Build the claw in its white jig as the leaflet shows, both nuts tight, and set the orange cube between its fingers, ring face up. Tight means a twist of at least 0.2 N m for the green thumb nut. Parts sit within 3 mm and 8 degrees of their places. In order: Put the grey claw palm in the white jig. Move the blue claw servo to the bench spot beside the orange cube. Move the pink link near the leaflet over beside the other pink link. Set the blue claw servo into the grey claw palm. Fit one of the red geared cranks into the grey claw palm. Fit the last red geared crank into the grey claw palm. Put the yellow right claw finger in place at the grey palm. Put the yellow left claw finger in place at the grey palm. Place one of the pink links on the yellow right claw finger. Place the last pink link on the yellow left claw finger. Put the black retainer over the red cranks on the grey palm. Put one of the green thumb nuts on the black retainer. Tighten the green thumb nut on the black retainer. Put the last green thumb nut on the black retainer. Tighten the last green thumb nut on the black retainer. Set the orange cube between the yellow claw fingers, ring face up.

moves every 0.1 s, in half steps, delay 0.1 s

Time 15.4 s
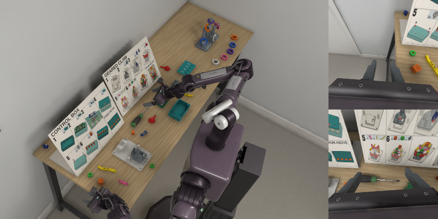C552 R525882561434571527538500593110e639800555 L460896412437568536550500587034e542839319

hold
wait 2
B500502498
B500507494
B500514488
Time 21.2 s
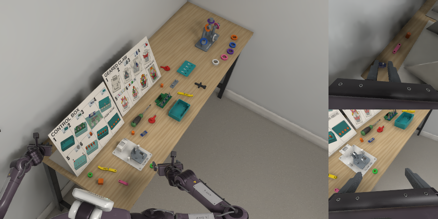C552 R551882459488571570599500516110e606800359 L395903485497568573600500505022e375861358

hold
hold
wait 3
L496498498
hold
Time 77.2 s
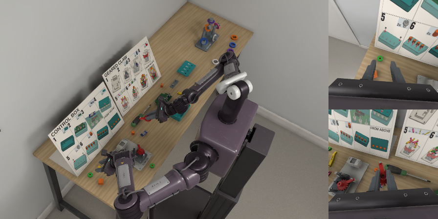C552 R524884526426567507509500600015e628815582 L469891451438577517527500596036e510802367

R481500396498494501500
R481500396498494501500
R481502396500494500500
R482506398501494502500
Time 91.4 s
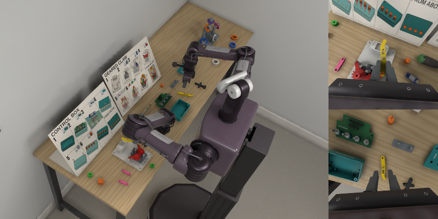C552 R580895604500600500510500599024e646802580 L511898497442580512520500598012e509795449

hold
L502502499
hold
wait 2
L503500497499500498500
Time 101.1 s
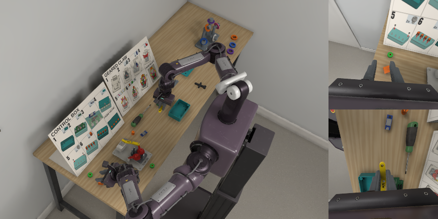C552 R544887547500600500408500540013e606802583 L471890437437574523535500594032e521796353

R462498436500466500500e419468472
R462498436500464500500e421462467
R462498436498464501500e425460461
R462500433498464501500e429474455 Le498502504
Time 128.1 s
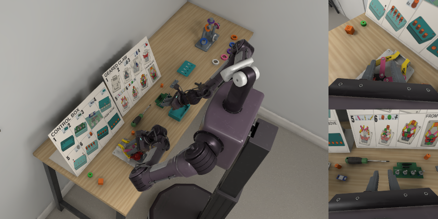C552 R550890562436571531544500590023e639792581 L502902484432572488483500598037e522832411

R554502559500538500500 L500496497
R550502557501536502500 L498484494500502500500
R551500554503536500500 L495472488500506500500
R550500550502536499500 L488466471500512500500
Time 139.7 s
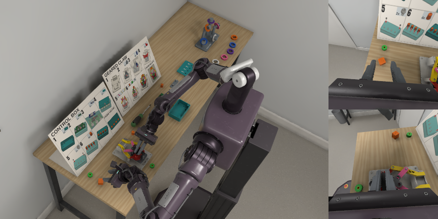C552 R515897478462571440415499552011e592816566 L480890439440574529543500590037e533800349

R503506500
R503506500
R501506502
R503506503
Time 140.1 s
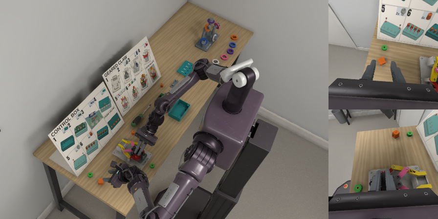C552 R515899478462571440415499552011e592817566 L480890439440574529543500590037e533800349

R504506502
R501506502
hold
R501504502
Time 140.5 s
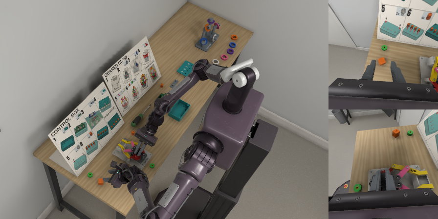C552 R515900478463570440415500552011e592818565 L480889439439574529543500590037e533800349

hold
R501498502500500500500
hold
hold
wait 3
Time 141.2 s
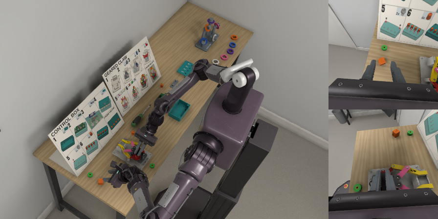C552 R515900478463570440415500552011e592818565 L480890439440574529543500590037e533800349

hold
R501500502500502503500
R501502502
R501504502
R501506502500500500500
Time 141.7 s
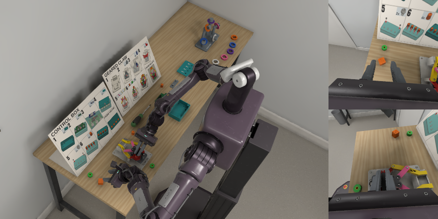C552 R515900478462570440415499553011e592818565 L481889439439574529543500590037e533800349

hold
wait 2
Le488492505
Le482486507
Le482486507
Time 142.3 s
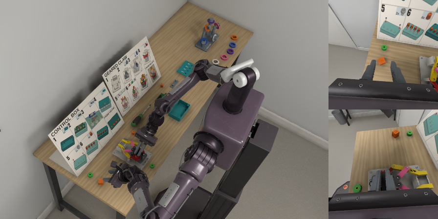C552 R515900478462570439415499553011e592818565 L481890439440574529543500590037e531798350

Le481486508
hold
Le485488507
Le478482511
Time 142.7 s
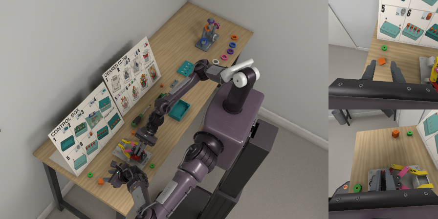C552 R515900478462570439415499553011e592818565 L481890439440574529543500590037e528796351

hold
Le484486509
hold
Le482488513
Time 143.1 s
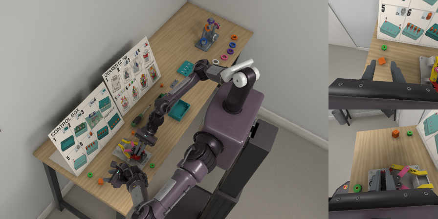C552 R515900478462570439415499553011e592818565 L480889439439574529543500590037e524793353

Le479486515
Le480484514
Le480484514
Le480482514
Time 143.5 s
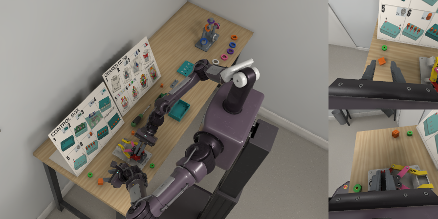C552 R515900478462570439415499553011e592818565 L481889439439574529543500590037e520789356

hold
Le491494508
hold
hold
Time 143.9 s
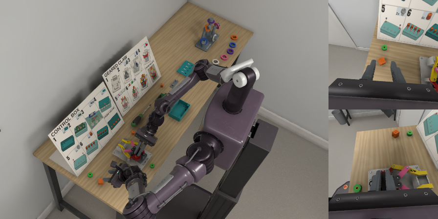C552 R515900478462570439415499553011e592818565 L481890439440574529543500590037e519787357

hold
R501504502500500500514 L488508507502486490510e492512512
R501502502500500500508 L475516513505470481500
R501500502 L467522517505458475500
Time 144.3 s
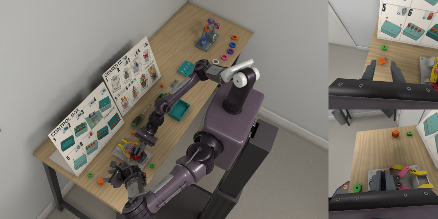C552 R515900478462570439415499553011e592818565 L479890439440576527539498592037e518788358

L464522520506450469500
L466520518506446466500
L469518516507444465500
L473518515507444465500
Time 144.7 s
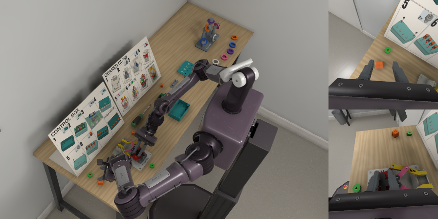C552 R515900478462570439415500553019e592818565 L470896444454588510497488599047e508794373

R504496499 L473520515506444466500
R504486502500504500500 L472522516506446466500
R505472509500508500500 L472524516507446465500
R509462526500516500500 L470528517506446466500
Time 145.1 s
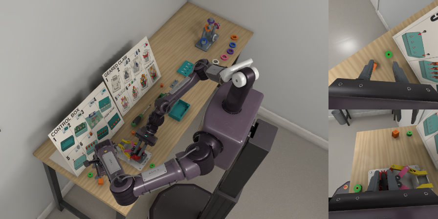C552 R515899478461570440416500554019e593817566 L464900447474597500459489591047e505799384

R514458545500524500500 L472532516506450469500
R522466560500530500500 L482532513505462478500
R524476569500534500500 L490528506504476486500
R524484569500534500500 L496516501502488493500
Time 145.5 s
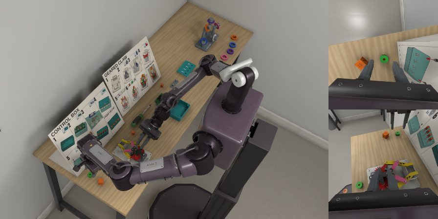C552 R518890489450570449428500570019e607813574 L458909451499600499426499568047e503806403

R521488566500534500500
R521492563500536500500
R520494561500536500500
R520494561500536500500
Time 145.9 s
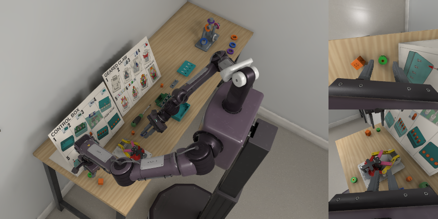C552 R523888502440570462447500585019e617810577 L457910451501600500424500565047e503806404

R519494563500536500500
R519494563500536500500
R520494561500534500500
R520494561500534500500
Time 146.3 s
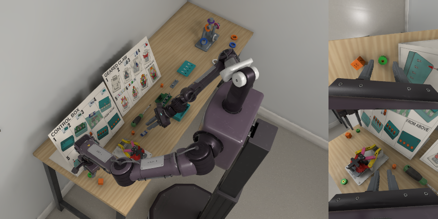C552 R527887518431571482475500597019e628805579 L457910451500600500424500565047e503806404

R521494566501536502500
R522496567501536502500
R524496572500536500500
R523500574500534500500
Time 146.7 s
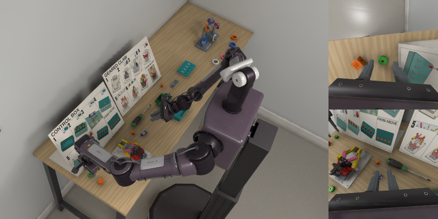C552 R532886533429570501502500600019e635802579 L457910451500600500424500565047e503806404

R522506573500530500500
R519516557500520500500
R514522538500510500500
R508516519
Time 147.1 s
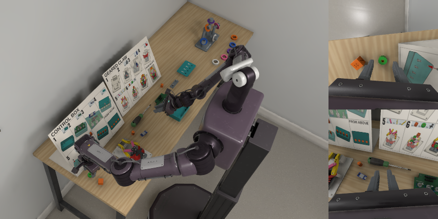C552 R537888547431571514520501598019e639800579 L457910451500600500424500565047e503806404

hold
hold
R502500496
hold
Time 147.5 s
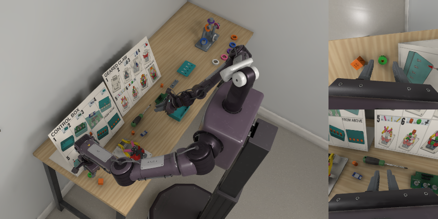C552 R537890549431571515521501598019e639799579 L457910451500600500424500565047e503806404

hold
R500500497
R500500494 L504498499
hold
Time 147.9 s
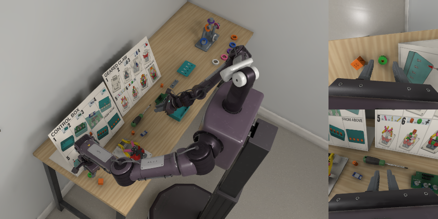C552 R537890548431571515521501598019e639800579 L457910451500600500424500565047e503806404

R502498496500502500500
hold
hold
L502510496
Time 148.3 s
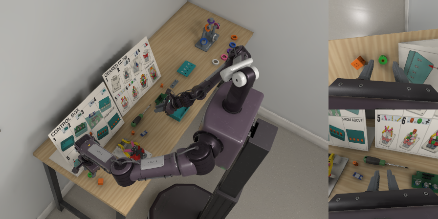C552 R537890548431571515522501598019e638800579 L458910451500600500424500565047e503806404

L503520495
L505522496
L502520499
L502516499
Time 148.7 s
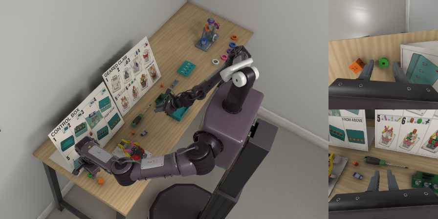C552 R537890548431571515522501598019e638800579 L458915451500600500424500565047e504808406

L502510499
L502504499
hold
hold
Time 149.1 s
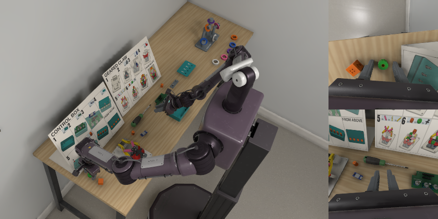C552 R537890548431571515522501598019e638800579 L458916451500600500424500565047e504809407

L503498497501500502460
L503498497501500502460
L503498497500500500460
hold
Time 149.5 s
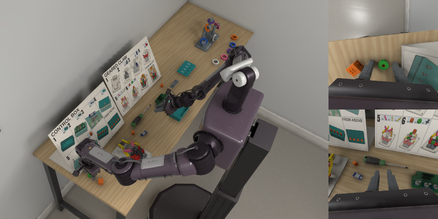C552 R537890548431571515522501598019e638800579 L458916451500600500424500565040e504809406

L502498499500500500467
hold
L503496500
L504484499
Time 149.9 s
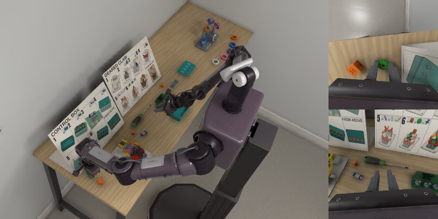C552 R537890548431571515522501598019e638800579 L458916451500600500424500565024e504809407

L507470499500498500500
L521462506500492500500
L538462515500488500500e495484475
L558464522500484500500
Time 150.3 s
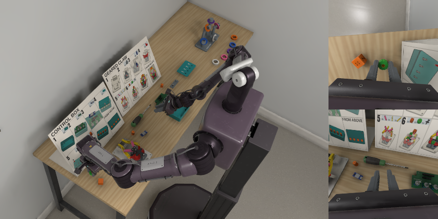C552 R537890548431571515522501598019e638800579 L461910452500600500422500562024e504807402

L573468528500480500500
L584472534500476500500
L591474536500472500500
L591474536499470498500
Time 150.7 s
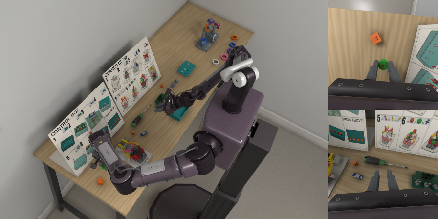C552 R537890548431571515522501598019e638800579 L477903459499600500413499549024e504806396

L592476538500468497500
L593476539502468499500e496496517
L592476538500470500500e485476528
L592476538500470500500e481470539
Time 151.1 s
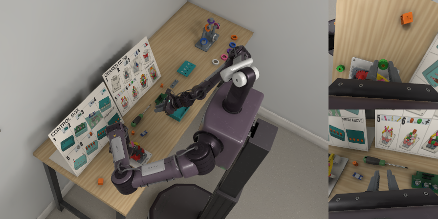C552 R537890548431571515522501598019e638800579 L497898467499600500404499527024e505807396

L591478536500472497500e482470547
L582482533500476497500e486472551
L573490528500480500500e490476553
L561498522500486500500e496488548
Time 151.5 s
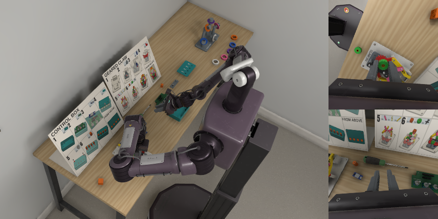C552 R537890548431571515522501598019e638800579 L516894475500600500400500507024e501801406

L548506517500492500500e500500537
L529516510502496499500
L514520504
L504512499
